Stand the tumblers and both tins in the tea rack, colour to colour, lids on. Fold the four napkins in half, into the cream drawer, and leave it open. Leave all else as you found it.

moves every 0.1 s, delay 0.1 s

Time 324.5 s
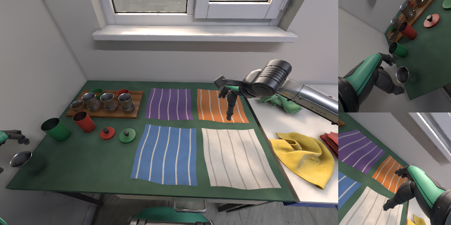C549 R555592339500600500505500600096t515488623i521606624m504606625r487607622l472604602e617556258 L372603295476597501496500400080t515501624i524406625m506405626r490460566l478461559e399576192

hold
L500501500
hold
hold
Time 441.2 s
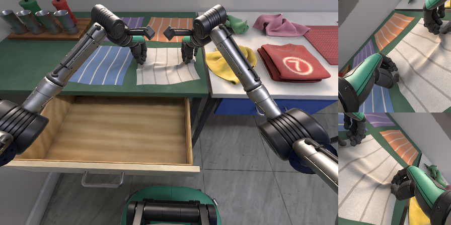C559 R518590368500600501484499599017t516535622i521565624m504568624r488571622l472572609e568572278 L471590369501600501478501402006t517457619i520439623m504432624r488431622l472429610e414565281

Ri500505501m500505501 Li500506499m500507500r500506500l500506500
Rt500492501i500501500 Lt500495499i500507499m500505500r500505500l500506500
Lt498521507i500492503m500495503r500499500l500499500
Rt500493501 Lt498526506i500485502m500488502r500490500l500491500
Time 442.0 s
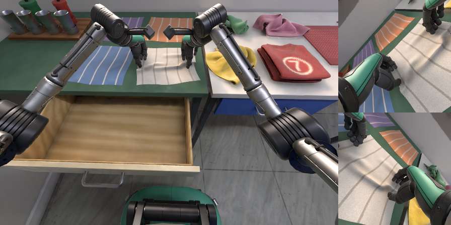C559 R518590368500600501484499599038t515520624i521572625m504573626r488572622l472574609e568572279 L471589369501600501478501402034t515477624i521428625m504428625r488428622l473427609e413565281

Rm500499500
Rt500498501 L500498500t500503500
L500494499
Rt500499501m500499500 L502490499500501500500t500505500i500497500m500496500r500496500l500496500
L503490498500503500500t500503500
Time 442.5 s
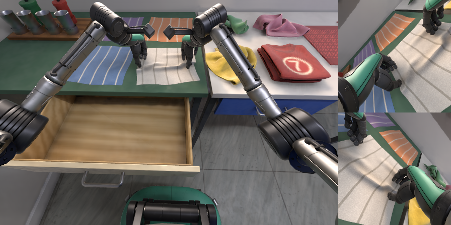C559 R518590368500600501484499599038t515520625i521572625m504573626r488572622l472574609e568572279 L471588369501600501478501402037t515480624i521428625m504428625r488428622l472425609e414565281

Rt500499500 L506492498500505500500t500505500i500494500m500495500r500494500l500495500
Rt500499500 L508496497500506500500t500505500i500494500m500495500r500494500l500494500
Rt499500500 L510498497500506500500m500496500l501496500
L511499497500506501500t500507500i500493500m500493500r500493500l500493500
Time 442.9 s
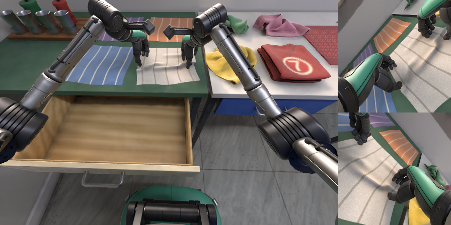C559 R518590368500600501484499599037t515520625i521572625m504572626r488572622l472574609e568572279 L474585368501600501471501404051t515486624i521420625m504420625r488420622l472417609e414564282

L510499498499506500500t500504500i500496500m500496500r500496500l500496500
Rt500501500 L507499499499505500500t500506500i500494500m500494500r500494500l500496500
L503498500
L501499500
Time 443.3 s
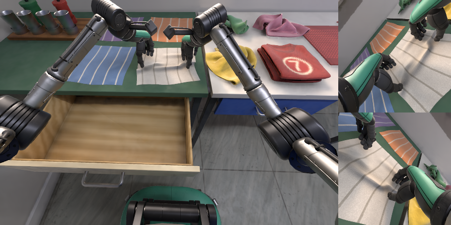C559 R518590368500600501484500599037t515520625i521572625m504572626r488572622l472574609e568572279 L477585367500600500464500407064t515493624i521413625m504413625r488413622l472411609e415563283

Rt500501500 Ll500499500
hold
Rt500502500
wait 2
Rt500506500i500495500m500495500r500495500l500495500
hold
Rt500506500i500495500m500494500r500495500l500495500
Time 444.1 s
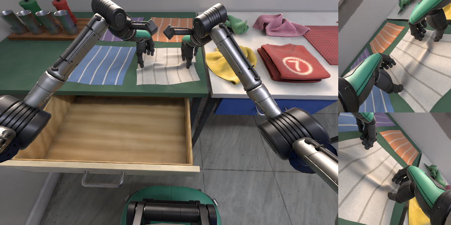C559 R518590368500600500484500599032t515522625i521568625m504568626r488568622l472570609e568572279 L477585367500600500464500407066t515494624i521413625m504413625r488412622l472410609e415563283

Rt500502500i500495500m500494500r500495500l500495500
Ri500495500m500494500r500495500l500494500
Rt500502499i500495500m500494500r500495500l500494500
Ri500495500m500494500r500495500l500494500
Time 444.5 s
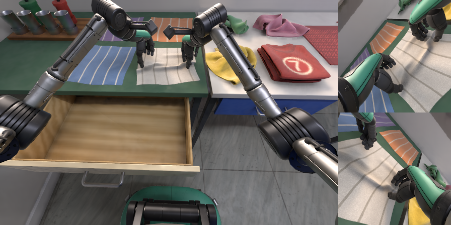C559 R518590368500600500484500599026t515521625i521562625m504561626r488562622l472563609e568572279 L477585367500600500464500407066t515494624i521413625m504413625r488412622l472410609e415563283

Ri500495500m500494500r500495500l500494500
Ri500494500m500494500r500495500l501494500
Ri500494500m500494499r500494500l501494500
Ri500494500m500499499r500494500l500494500
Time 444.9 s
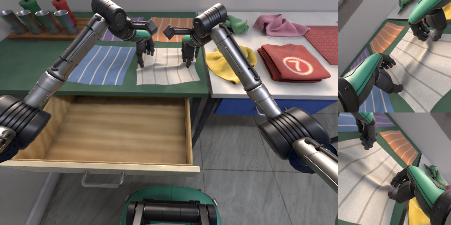C559 R518589368500600501484499599018t515523624i521556626m504557626r488557622l472557610e568572279 L477585367500600500464500407066t515494624i521413625m504413625r488412622l472410609e415563283

Ri500494499r500494500l500494500
Ri500493498r500494500l500495500
Rt501509499m500498499l500498499
Rt502524493i499489495m500493497
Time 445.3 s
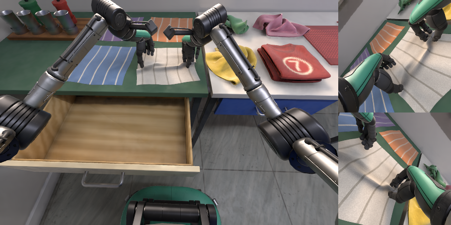C559 R518590368500600501484499599013t515525624i521549625m504556625r488548622l472549609e568572279 L477585367500600500464500407066t515494624i521413625m504413625r488412622l472410609e415563283

Rt504537486i498484492m501489496l500499500
Rt504533485i498483492m501490496
Ri498482491m500493497
Rt504533484i497480490m500491497l501500500
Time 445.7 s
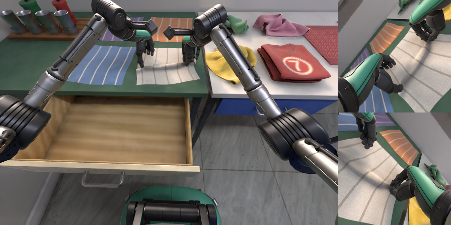C559 R518590368500600501484499599000t516535623i521547624m505549623r488548622l472549609e568572279 L477585367500600500464500407066t515494624i521413625m504413625r488412622l472410609e415563283

R500501500i497479489
Rt504534483m501491497
Rt505536482m501490495
Rm502491496
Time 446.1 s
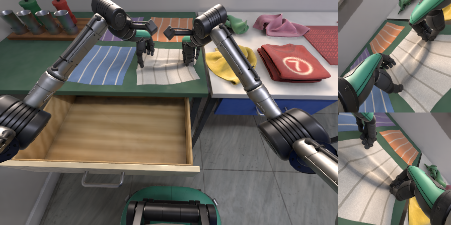C559 R518590368500600501484499599000t515535623i521546624m503546624r488547622l473549609e568572279 L477585367500600500464500407066t515494624i521413625m504413625r488412622l472410609e415563283

Rt505536482
Rm501491495
Rt505536482
Rm502491495
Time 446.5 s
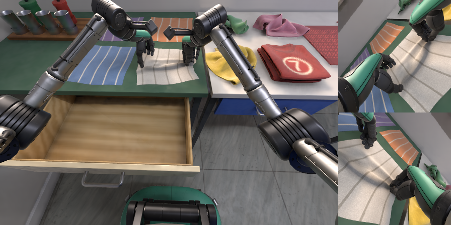C559 R518590368500600501484499599000t515536623i521547625m504546624r488547622l473549609e568572279 L477585367500600500464500407066t515494624i521413625m504413625r488412622l472410609e415563283

hold
hold
hold
hold
L501503501
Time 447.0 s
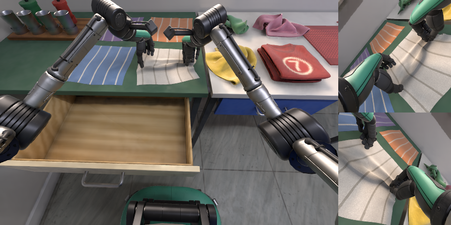C559 R518590368500600501484499599000t515537623i521547625m504546624r488547622l473549609e568572279 L477585367500600500464500407066t515494624i521413625m504413625r488412622l472410609e415563283

L501506501
L501509502
L501509502
L501507502499500500500
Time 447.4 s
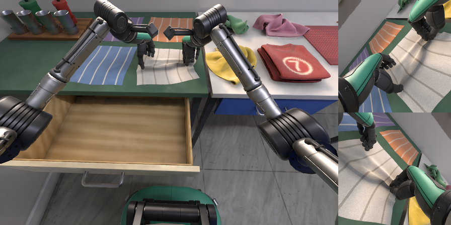C559 R518590368500600501484499599000t515537623i521547625m504546624r488547622l473549609e568572279 L477587368500600500464500407066t515494624i521413625m504413625r488412622l472410609e416564283

L501505501
hold
hold
hold
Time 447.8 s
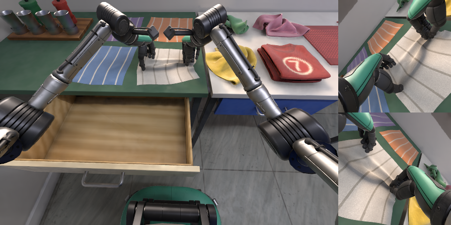C559 R518590368500600501484499599000t515537623i522548625m504546624r488547622l473549609e568572279 L477589368500600499464499407066t515494624i521413625m504413625r488412622l472410609e417565283

hold
L500502500
L500503500
L500504500
L500505500
hold
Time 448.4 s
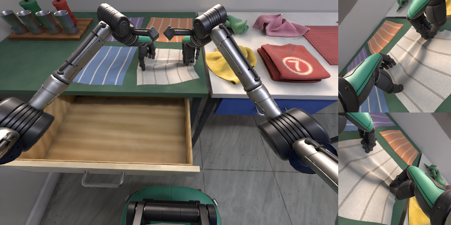C559 R518590368500600501484499599000t515537623i522548625m504546624r488547622l473549609e568572279 L477590368500600500464500407066t515494624i521413625m504413625r488412622l472410609e416565283

hold
L500505500
Lm500499501
hold
Lt501499500
Lm501498501
Lt501498500
hold
Lt500494500i500506500m500505501r500505500l500506500
hold
L500506499t500494500i500506500r500505500l500505500
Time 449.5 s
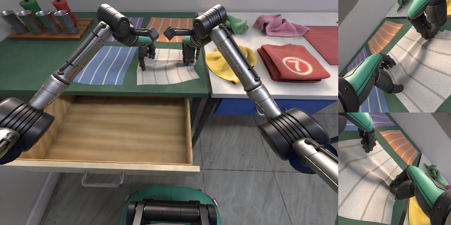C559 R518590368500600501484499599000t515537623i522548625m504546625r488547622l473549609e568572279 L477590368500600500465500406065t515494624i521414625m504414625r488413622l472413609e416565283

Lt500494500i500505500m500505500r500505500l500505500
Li500505500m500501500r500505500l500506500
L500505499i500505500r500505500l500505500
Lt500494500i500505500m500501500r500505500l500505500
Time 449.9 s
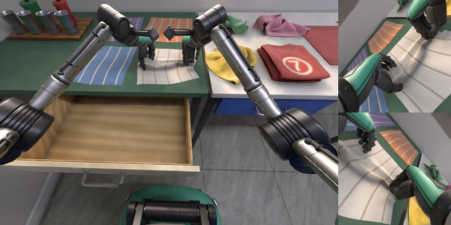C559 R518590368500600501484499599000t515537623i522548625m504546625r488547622l473549609e568572279 L477590368500600500464501407058t515491624i521422625m504414625r488420622l472421609e416565283

Li500504500m500501500r500505500l500506500
Lt500494500i500504500r500505500l500505500
Li500505500r500505500l500505500
Lt500494500r500505500l500505500
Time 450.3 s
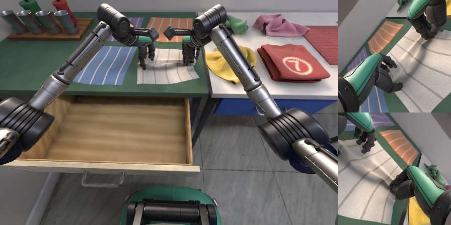C559 R518590368500600501484499599000t515537623i522548625m504546625r488547622l473549609e568572279 L478589368500600500465500407053t515488624i521425625m504414625r488427622l472428609e416565283

L500506499i500502500r500505500l500505500
Lt500495500i500501500r500505500l501505500
Lt500494500r500505500l501505500
Li500501500r500505500l500505500
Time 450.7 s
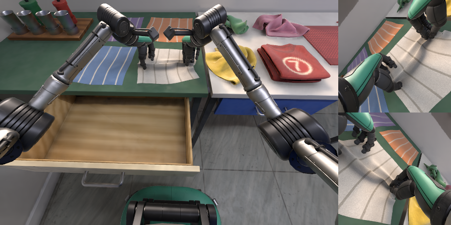C559 R518590368500600501484499599000t515537623i522548625m504546625r488547622l473549609e568572279 L478589368501600500465500406051t515486624i521424626m504414625r488433622l472434609e416565283

L499505500t501494500r500505500l500505500
Lt501493500r500505500l500505500
Li500501500r500506500l500505500
Lt501491499i500504499m500502500r500494500l499495501
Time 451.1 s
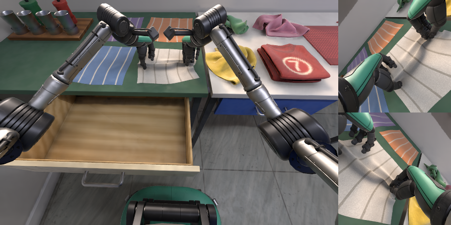C559 R518590368500600501484499599000t515537623i522548625m504546625r488547622l473549609e568572279 L477589368501600500464500407050t515484625i521424626m504414625r488440622l472441609e416565283

Lt502476495i500513498m500506500r500484500l500481500
Lt503462488i500520495m500511498
L500505500t504464486i499519495m500514498r500494500l501492499
L500505499499500501500i499514496m500515498r500503500l501502500
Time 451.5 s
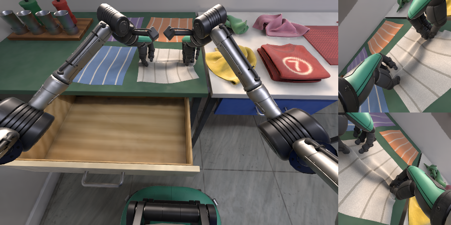C559 R518590368500600501484499599000t515537623i522548625m504546624r488547622l473549609e568572279 L477590368501600500464500407019t516461620i521437623m504417625r488428622l472426610e416565283

Lt501489496i500511497m500512499r500506500l500506500
Lt502490496i500514496m501510499r500506500l500506500
Lt502488495i500514495m501509499r500505500l500505500
Lt502487493i499515494m500508498r500505500l500504500
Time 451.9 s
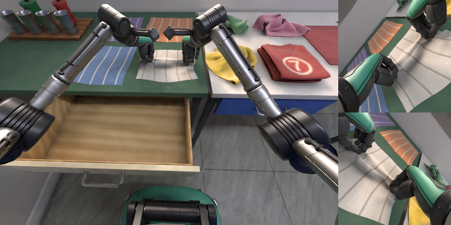C559 R518590368500600501484499599000t515537623i522548625m504546625r488547622l473549609e568572279 L478590368500600500464500407000t517449616i521441623m504429624r488432622l472431609e417565283

Lt502485492i499516494m500507498r500504500l500504500
L499503499i499515495m500506499r500504500l500504500
Lt503486492i499516494
Lt499515508i500497502m500497503r500504500l500504500
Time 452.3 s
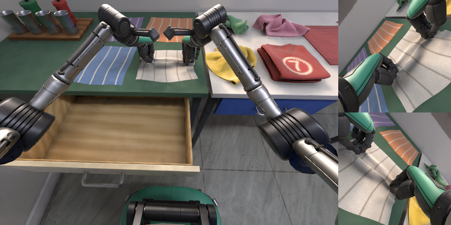C559 R518590368500600501484499599000t515537623i522548625m504546625r488547622l473549609e568572279 L478590368500600500464500407000t516447616i521443624m504437622r488438622l472436609e417565283

Lt499513508i500501502m500499503r500506500l500506500
Lm500501502r500506500l500506500
Lt499507504i500504500m500503501r500506499l500506500
Lt499505503i500507499m500505500r500506499l500506500
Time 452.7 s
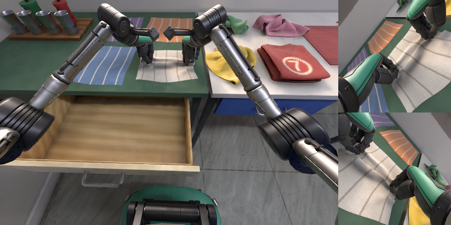C559 R518590368500600501484499599000t515537623i522548625m504546625r488547622l473549609e568572279 L478589368500600500464500407000t516451621i521443626m504436625r488444622l472442609e417565283

Lt499504503m500505500r500506500l501506500
Lt499503503i500508499m500506500r500505500l501505500
Li500509498m500506500
Lt499501501m500507499
